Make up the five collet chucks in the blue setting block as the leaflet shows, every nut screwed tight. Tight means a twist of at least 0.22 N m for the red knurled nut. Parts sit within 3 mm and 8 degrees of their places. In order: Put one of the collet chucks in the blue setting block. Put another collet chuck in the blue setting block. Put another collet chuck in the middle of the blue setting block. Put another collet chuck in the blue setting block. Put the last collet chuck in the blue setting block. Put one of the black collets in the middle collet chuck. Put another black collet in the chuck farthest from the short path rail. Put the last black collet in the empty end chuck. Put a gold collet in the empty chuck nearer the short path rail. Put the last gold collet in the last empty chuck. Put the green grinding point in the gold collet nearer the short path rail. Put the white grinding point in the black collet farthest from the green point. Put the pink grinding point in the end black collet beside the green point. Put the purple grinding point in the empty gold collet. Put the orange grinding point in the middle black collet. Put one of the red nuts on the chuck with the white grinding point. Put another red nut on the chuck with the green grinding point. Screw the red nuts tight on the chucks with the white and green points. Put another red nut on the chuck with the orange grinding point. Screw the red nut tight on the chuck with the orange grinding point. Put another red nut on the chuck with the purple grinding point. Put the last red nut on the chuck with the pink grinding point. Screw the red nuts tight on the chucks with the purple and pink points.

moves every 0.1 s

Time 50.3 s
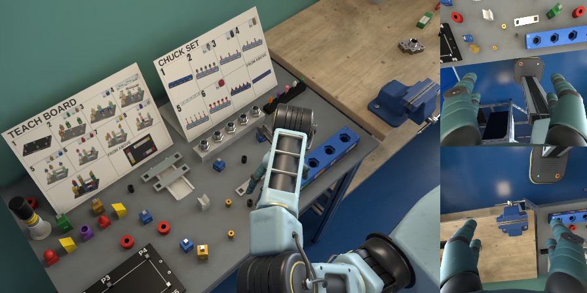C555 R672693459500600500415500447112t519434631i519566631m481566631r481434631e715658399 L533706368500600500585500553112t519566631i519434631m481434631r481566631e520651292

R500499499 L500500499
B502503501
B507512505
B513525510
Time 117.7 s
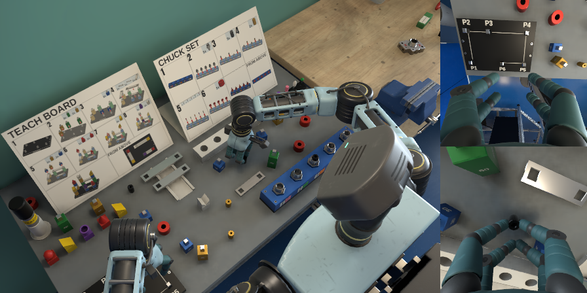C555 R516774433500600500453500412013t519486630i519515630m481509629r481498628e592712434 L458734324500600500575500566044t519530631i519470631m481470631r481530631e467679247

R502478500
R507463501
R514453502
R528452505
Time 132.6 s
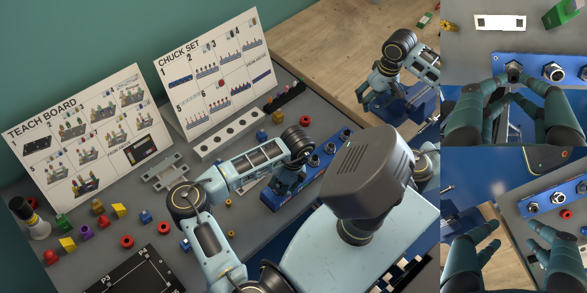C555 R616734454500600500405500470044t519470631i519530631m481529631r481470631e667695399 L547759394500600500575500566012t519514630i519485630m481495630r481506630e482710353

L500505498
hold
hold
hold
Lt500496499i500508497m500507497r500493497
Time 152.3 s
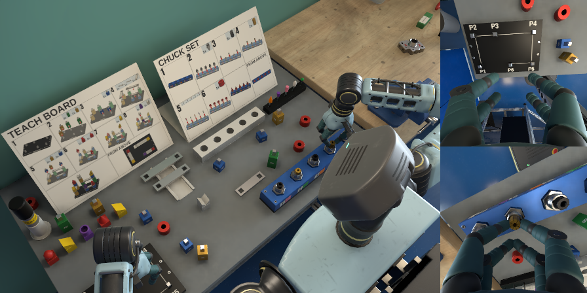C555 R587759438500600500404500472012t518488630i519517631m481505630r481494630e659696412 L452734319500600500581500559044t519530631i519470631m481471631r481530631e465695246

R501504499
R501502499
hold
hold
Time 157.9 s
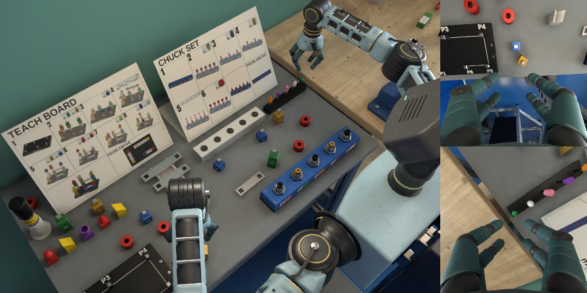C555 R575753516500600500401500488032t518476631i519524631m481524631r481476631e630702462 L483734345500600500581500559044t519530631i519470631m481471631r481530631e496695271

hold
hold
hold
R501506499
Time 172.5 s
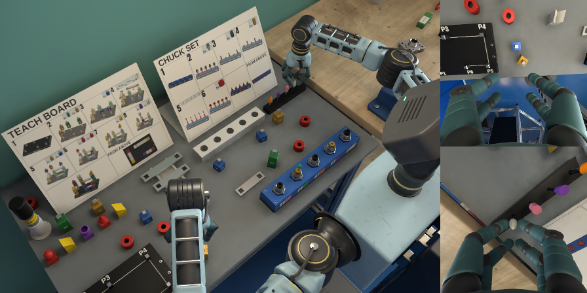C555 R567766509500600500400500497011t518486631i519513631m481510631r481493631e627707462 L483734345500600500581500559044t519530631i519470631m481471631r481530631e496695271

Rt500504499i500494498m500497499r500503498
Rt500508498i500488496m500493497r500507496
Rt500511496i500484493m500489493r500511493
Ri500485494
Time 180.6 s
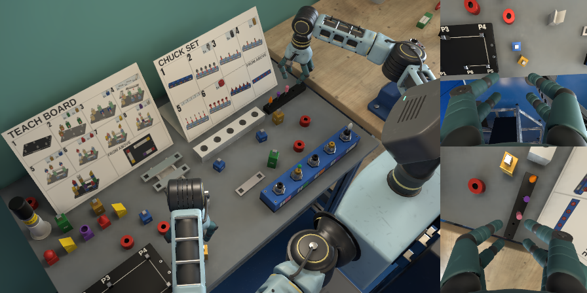C555 R563753501500600498415501552032t518476631i519524631m481523631r481477631e629702462 L483734345500600500581500559044t519530631i519470631m481471631r481530631e496695271

R497525505
R500514501
hold
hold
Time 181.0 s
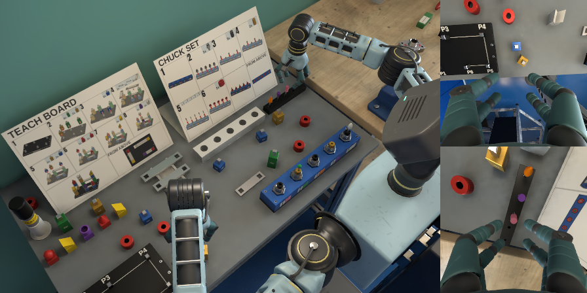C555 R562759502500600500416500555032t518476631i519524631m481523631r481477631e628705462 L483734345500600500581500559044t519530631i519470631m481471631r481530631e496695271

hold
R501506500t500504500i500495500m500495500r500504500
R501512501t500505500
R501517500i500495500m500495500
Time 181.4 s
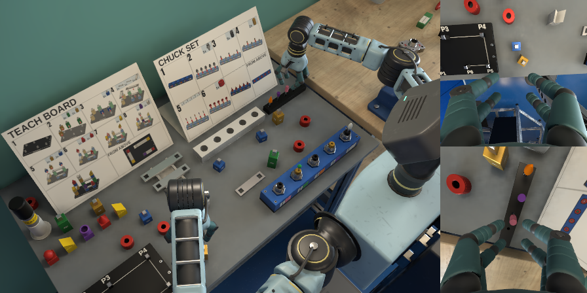C555 R562762502500600500416500554025t518479631i519521631m481520631r481479631e628706462 L483734345500600500581500559044t519530631i519470631m481471631r481530631e496695271

R501517500501501500500t500505500i500495500m500495500r500504500
R501511499t500505500i500495500m500495500r500504500
R501505499t500505500i500495500m500495500
R502501499500500500500t500505500i500495500m500495500r500504500
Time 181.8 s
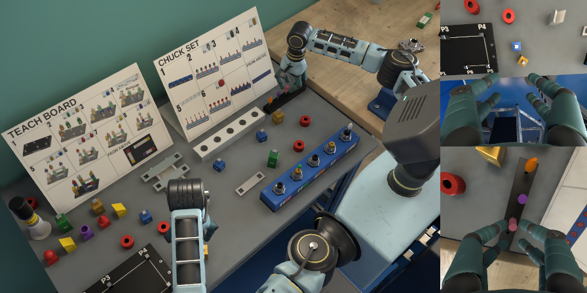C555 R562766502500600501417500555014t518485631i519515631m481515631r481483631e628708462 L483734345500600500581500559044t519530631i519470631m481471631r481530631e496695271

Rt500505500i500495500m500495500r500504500
Rt500505500i500495500m500495500
Rt501500500i500499500m500495500r500504501
Rt500499500m500495500r500504501
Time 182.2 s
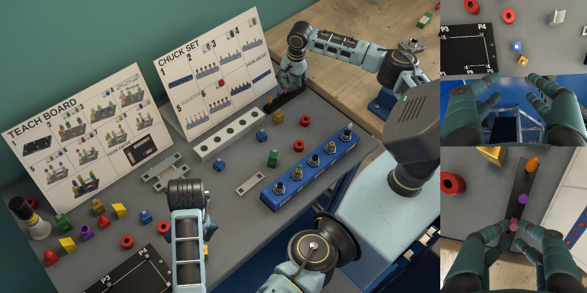C555 R562766502500600500417500555010t519487631i519514632m481509631r481487631e628708462 L483734345500600500581500559044t519530631i519470631m481471631r481530631e496695271

Rm500495500r500504501
Rm500496500r500505500
Rr500506500
Rt500502499i500497499m500498499r500503499
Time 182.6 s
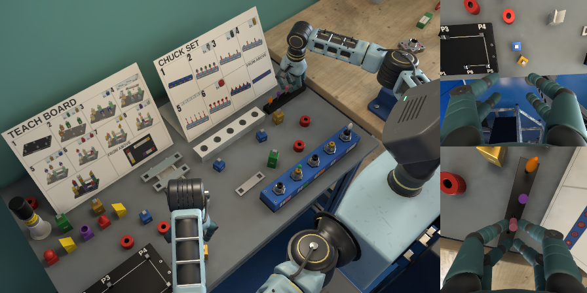C555 R562766502500600500417500555011t518486631i519513631m481506632r481492632e628708462 L483734345500600500581500559044t519530631i519470631m481471631r481530631e496695271

Rt500506498i500492497m500493496r500507496
Rt500509496i500486494m500488493r500512493
Rt500510496i500485494m500486493r500513493
hold
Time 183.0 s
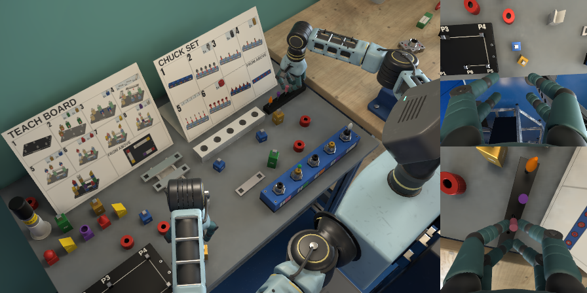C555 R562766502500600500417500555007t518488630i519512631m481504630r481493630e628708462 L483734345500600500581500559044t519530631i519470631m481471631r481530631e496695271

Rt500508497
hold
R501498500
R501489500
R501478498e499488502
R500463493
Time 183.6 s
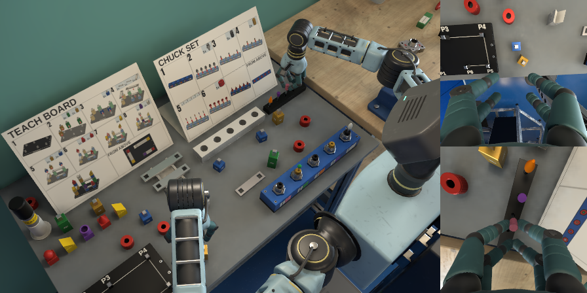C555 R562763502500600501417500555007t518488631i519512631m481504630r481493630e628706462 L483734345500600500581500559044t519530631i519470631m481471631r481530631e496695271

R499453484
R497455468
R495464453
R494478441
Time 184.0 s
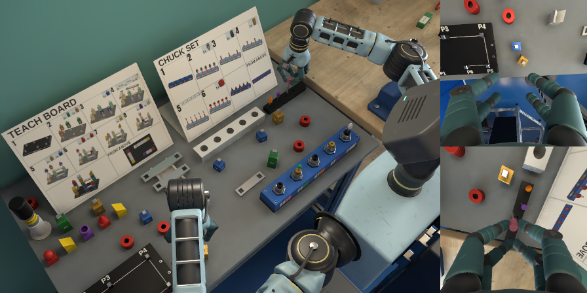C555 R561748493500600501417499555007t518488631i519512631m481504630r481493630e631701463 L483734345500600500581500559044t519530631i519470631m481471631r481530631e496695271

R493488436
R493493434e504500500
R493495433e498498500
R493495433498500500500
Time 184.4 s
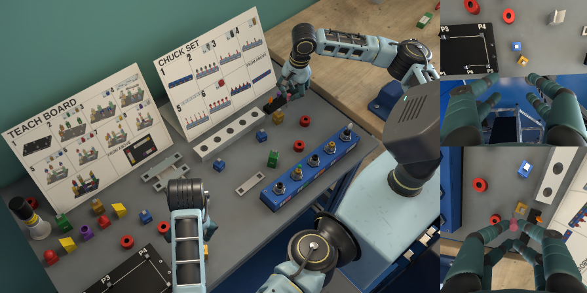C555 R558744470500600502417499555007t518488631i519512631m481504630r481493630e633700463 L483734345500600500581500559044t519530631i519470631m481471631r481530631e496694271

R493495432
R493495433
R492495433
R492496433
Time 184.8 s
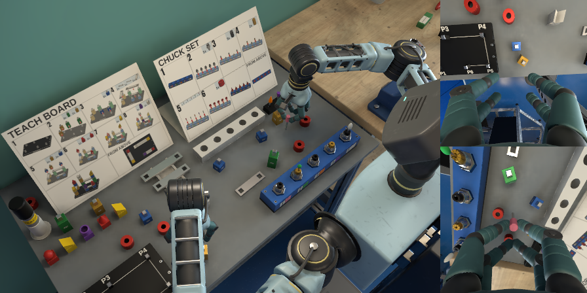C555 R554742447500600501417499555007t518488631i519512631m481504630r481493630e628701462 L483734345500600500581500559044t519530631i519470631m481471631r481530631e496695271

R493496432
R493495432
R493495433e462496489
R493497435e461495487
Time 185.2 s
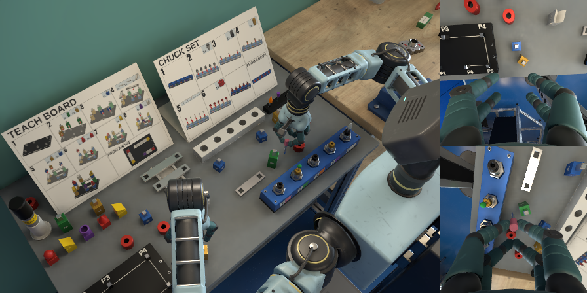C555 R551741423500600501417499555007t518488631i519512631m481504630r481493630e616700460 L483734345500600500581500559044t519530631i519470631m481471631r481530631e496695271

R494500440
R496505453
R498509468
R500508484
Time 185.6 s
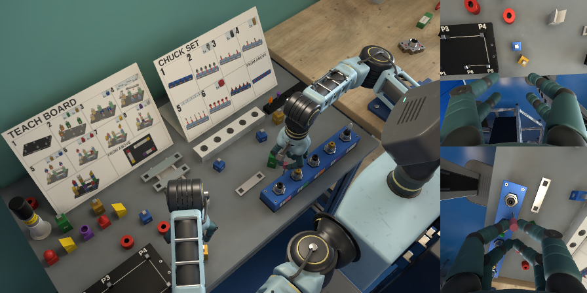C555 R548742406500600501417500555007t518488631i519512631m481504630r481493630e605700455 L483734345500600500581500559044t519530631i519470631m481471631r481530631e496695271

hold
R501501498
R501500499
hold
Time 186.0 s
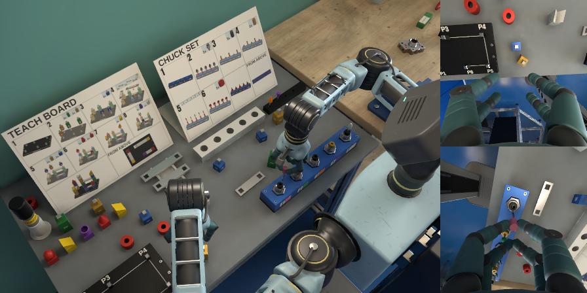C555 R548743404500600500417500555007t518488631i519512631m481504630r481493630e604700455 L483734345500600500581500559044t519530631i519470631m481471631r481530631e496695271

hold
R500500498
R499501496
R498501495
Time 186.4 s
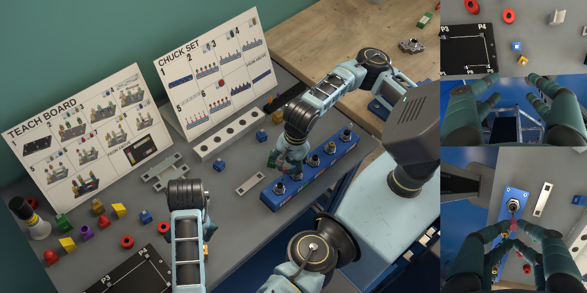C555 R548744403500600500417500555007t518488631i519512631m481504630r481493630e604700454 L483734345500600500581500559044t519530631i519470631m481471631r481530631e496695271

R497501495
R497501495
R498502495
R500503497
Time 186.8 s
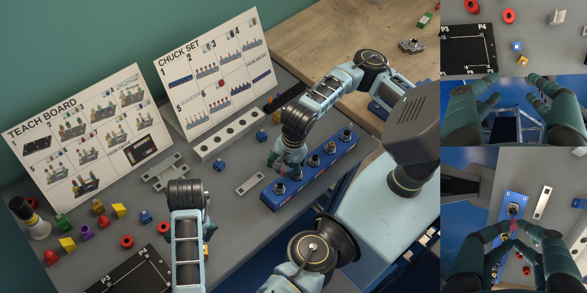C555 R546744402500600500417500555007t518488631i519512631m481504630r481493630e601701453 L483734345500600500581500559044t519530631i519470631m481471631r481530631e496695271

R501503499
R502504500
R502504500
R502505500
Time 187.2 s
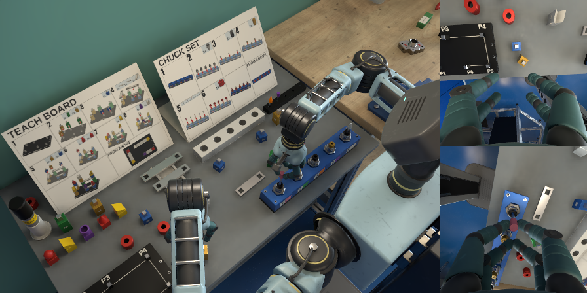C555 R546746401500600500417500555007t518488631i519512631m481504630r481493630e601701453 L483734345500600500581500559044t519530631i519470631m481471631r481530631e496695271

R502505500
R502506500
R502506500
R501506500
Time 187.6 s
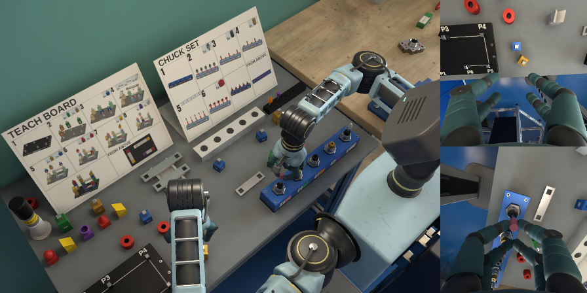C555 R546748401500600500417500555007t518488631i519512631m481504630r481493630e602702453 L483734345500600500581500559044t519530631i519470631m481471631r481530631e496695271

R501506499
R502506499
R502506499
R502506500
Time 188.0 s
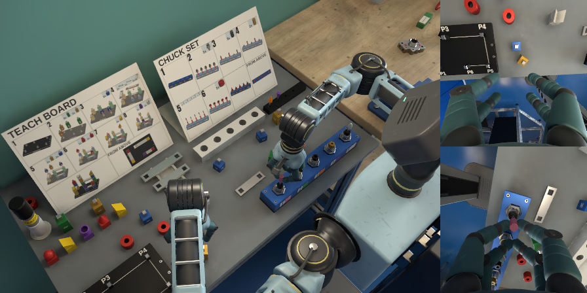C555 R546750401500600500417500555007t518488631i519512631m481504630r481493630e602704453 L483734345500600500581500559044t519530631i519470631m481471631r481530631e496695271

R502505500i500485493
R502504500
R502503500
hold
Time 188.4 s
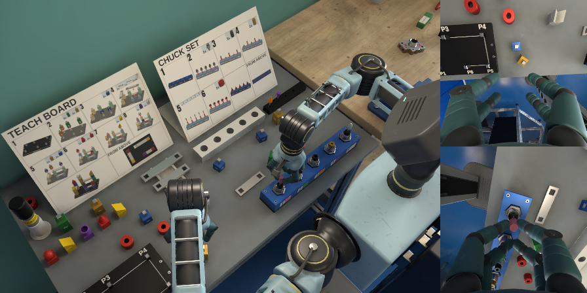C555 R547752401500600500417500555007t518488631i519511631m481504630r481493630e602704453 L483734345500600500581500559044t519530631i519470631m481471631r481530631e496695271

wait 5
R502499500
hold
hold
Rt500504499i500493497m500494497r500506497
Rt500501500i500501500m500499500r500499500
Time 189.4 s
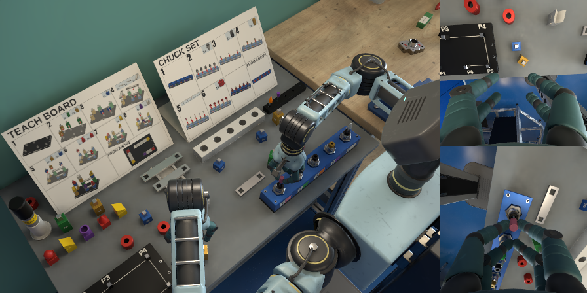C555 R547752401500600500417500555007t518488631i519511631m481504630r481493631e602704453 L483734345500600500581500559044t519530631i519470631m481471631r481530631e496695271

Rt500498500i500502500m500502500r500498500
Rt500496500i500504500m500504500r500496500
Rt500489500i500510500m500516500r500488500
Rt500487500i500512500m500517500r500486500
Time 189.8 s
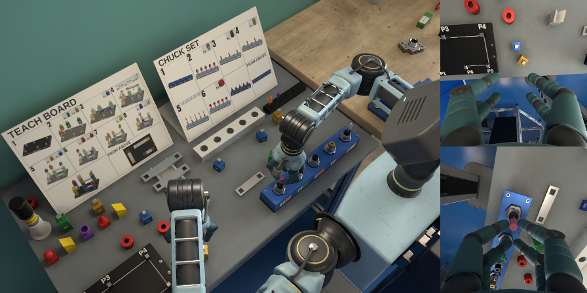C555 R547752401500600500417500555017t518483631i519516631m481509631r481488631e602704453 L483734345500600500581500559044t519530631i519470631m481471631r481530631e496695271

Rt500493500i500508500m500515500
hold
hold
hold
